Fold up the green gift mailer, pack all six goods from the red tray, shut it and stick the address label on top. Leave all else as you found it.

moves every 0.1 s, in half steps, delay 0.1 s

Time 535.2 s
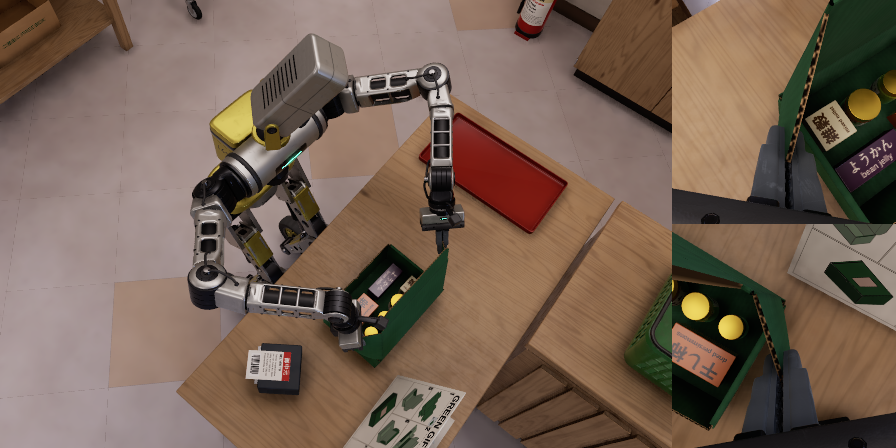C564 R538861338532594489499489401002e449812354 L594866402516581444401512489002e586814505

R500500517505536496500 L477502496495464504500e487470482
R503500518505536496500 L477502496495466504500e487476477
R503500518504538494500 L478504493495466504500
R503500520504538494500 L480504493495464504500
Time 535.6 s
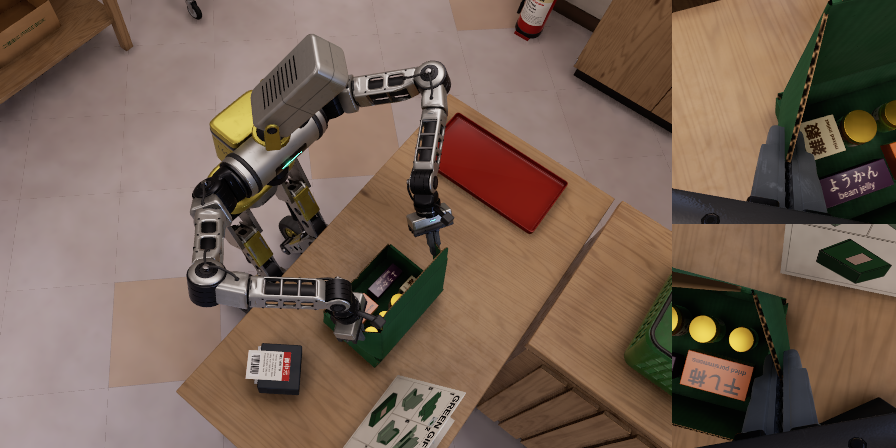C564 R538862342532593484471493404002e448810355 L589867401528580447408508463002e583808501

R505500518504536494500 L479502491495464504500
R506500517504536494500 L479502491495464504500
R506498515504536494500 L481502490495464504500
R508498514504536494500 L482502487495464504500
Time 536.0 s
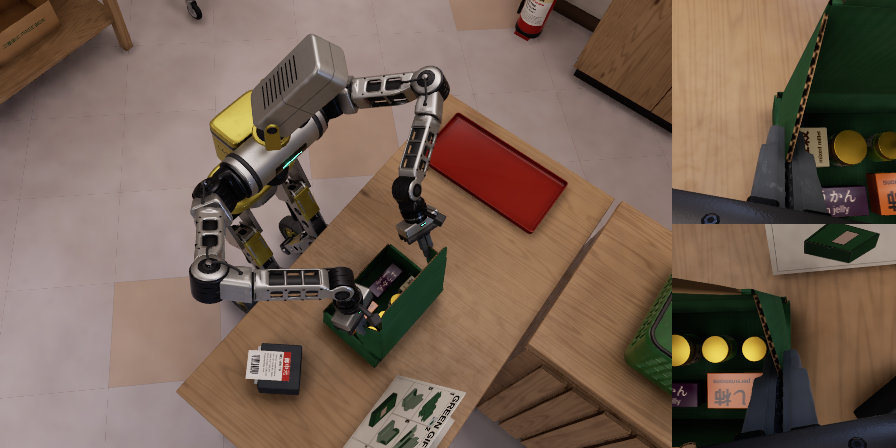C564 R539862346530593477446497416002e450808356 L585867399541578453421504439002e580805494

R509500514504536494500 L483502485493464505500e480488452
R507502512502534493500 L484504487493466503500
R495508515492522486500 L482514498486478492500
R481516518481512479500e463490499 L479524512480490482500
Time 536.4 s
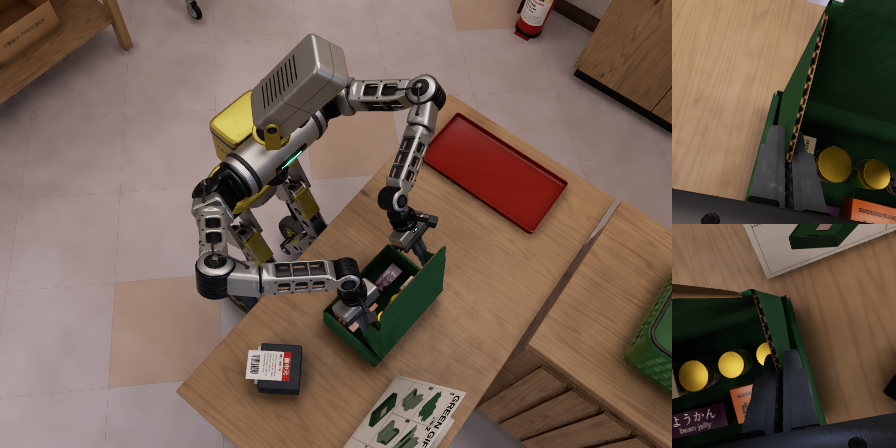C564 R541862349529592472427502432002e453806358 L582868397551576460439499421002e576803485

R474524523477504474500e456494498 L478530521478498476500
R474528523475502475500e464504495 L481534522477500474500
R476534522475502473500e472524487 L482538520475498475500
R480532521478502476500e483538483 L483536517476498477500
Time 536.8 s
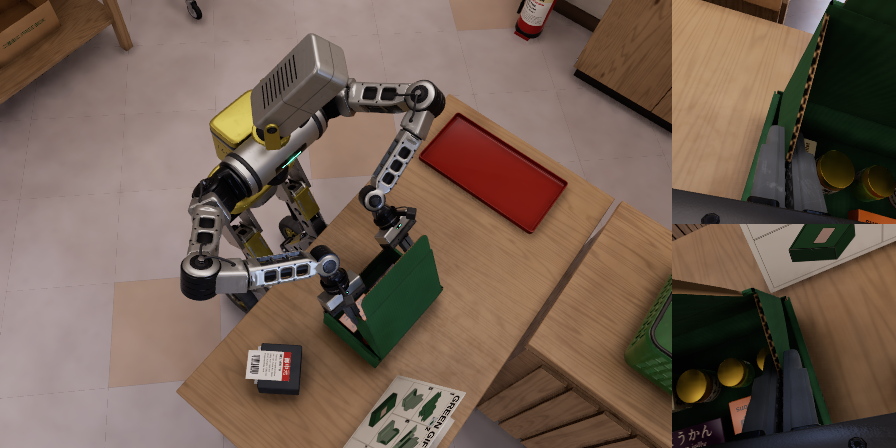C564 R536868354545578456426505433002e445805357 L578874401564557449440496420002e576804482

R490520512488500485500 L489524511486500486500
R498506505497500497500
L499504503
hold
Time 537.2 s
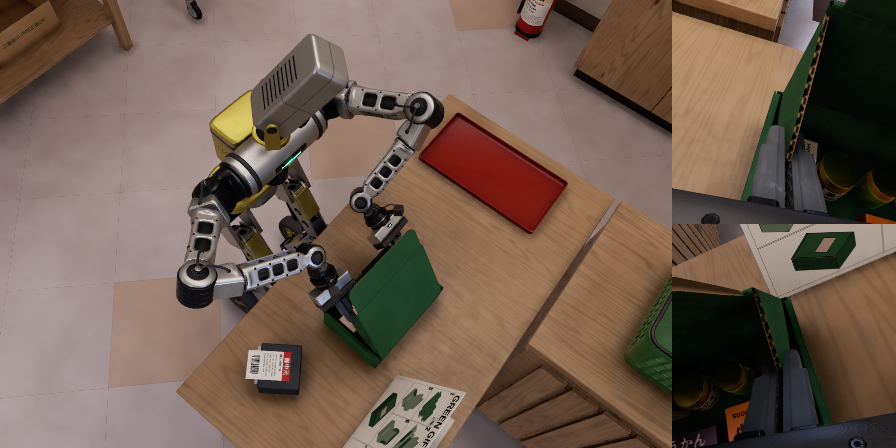C564 R533872356552569450426507433002e442811354 L576877402569546444439495421002e576809477

R503500501501500502520
hold
hold
R500500500
R496496501501498502500
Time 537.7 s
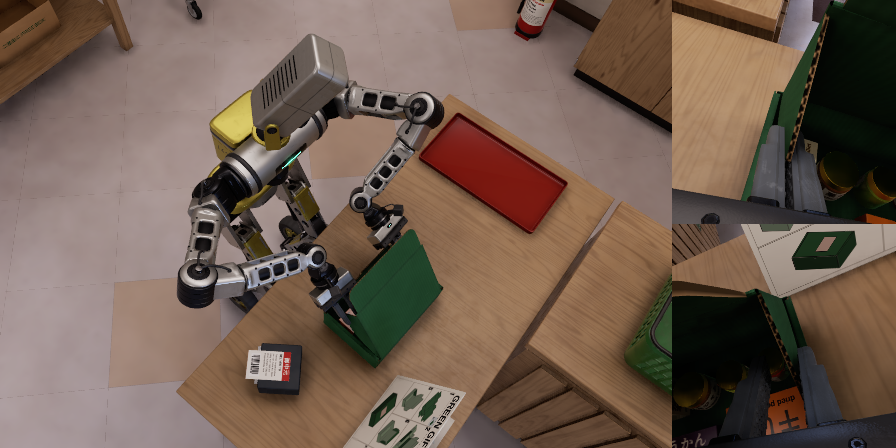C564 R534872356552569450426507433023e443811355 L576877402569546444439495421002e576809477

R482476509500494504500
R468456517499486509505
R461446511498476516500 L501502502
R461444498497466520503 L502502499501502502500
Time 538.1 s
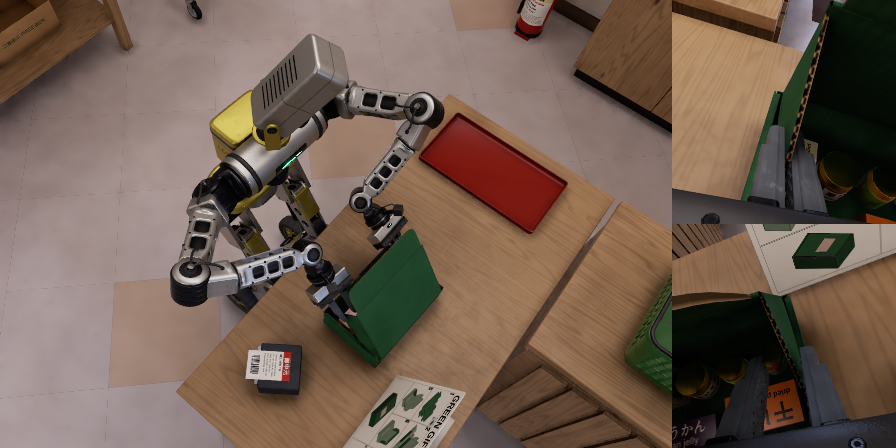C564 R530867358552571452430504429028e438809355 L576877402569546444439495421002e576809477

R461446487498462522500 L502502499503502501500
R462448478498462522500
R465450475496462523500 L502502499501502502500
R467448474496460523505 L502504499
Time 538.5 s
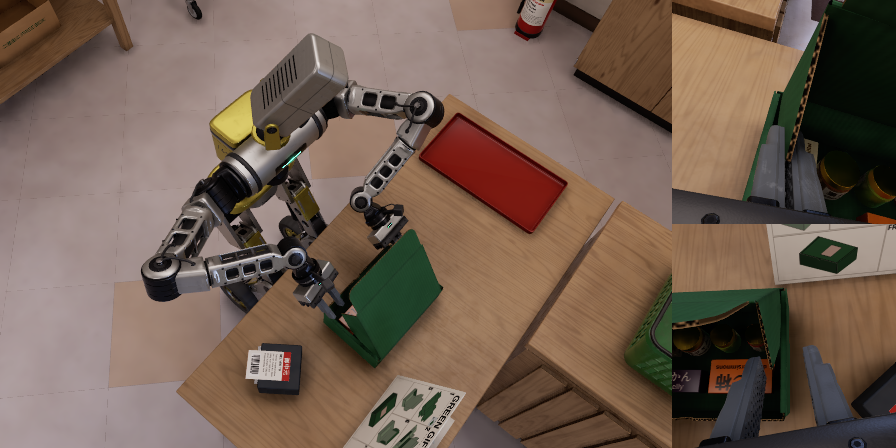C564 R521855355552578464451493413031e423810358 L576877402569546444438496421002e576809477

R478446472496460523500e488490509 L500504500501502502500
R494444468496462523503e511476506 L500504500501502502500
R515446471496462523500e539466502 L503504501503502501500
R532450477496460523500e560462500
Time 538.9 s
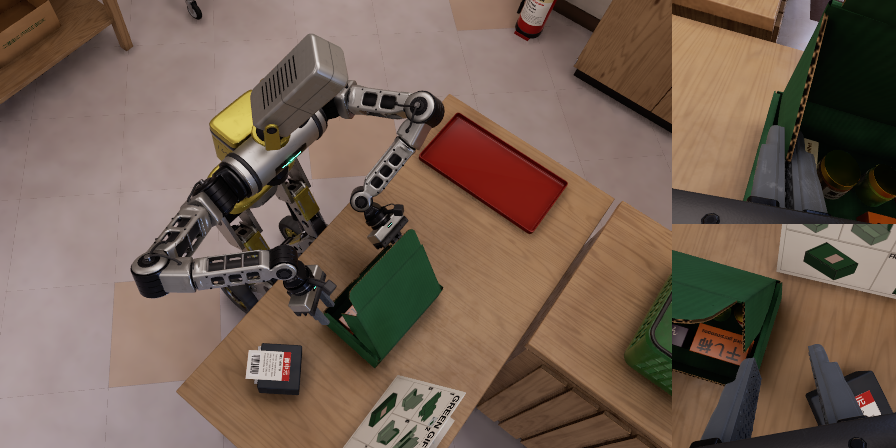C564 R517843349547585476479484403039e420809359 L576877403568546443438496422002e576808477

R542456482496460523500 L503504501501502502500
R548464486496462523505 L503504501501502502500
R552468497496462523500 L502504499503502501500
R555476509497462520503 L502502499
